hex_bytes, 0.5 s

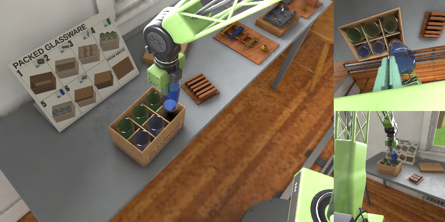R 4 670 522, 0 100 0, 63 0 78, 5. Base. Camera 907, 1 83 56, 100 -1 0

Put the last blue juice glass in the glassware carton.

802807B06800800800FFF800800800
